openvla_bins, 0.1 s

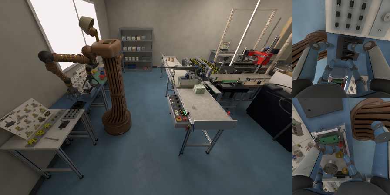R -970 -229 1920, -8 84 53, 56 48 -68, 23, tips 0 -20 176, 121 0 174, -2 22 177, -124 -1 174. L -1006 14 1543, 0 82 58, -60 46 -65, 66, tips 0 42 179, 43 0 179, 0 -43 179, -43 0 179. Base. Camera 1101, 0 -82 -58

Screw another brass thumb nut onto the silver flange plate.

128 128 128 128 128 128 53 128 128 128 135 128 124 128 129 129 126 128 126 128 128 128 128 128 128 85 128 128 128 128 128 128 128 128 128 128 128 128 128 128 128
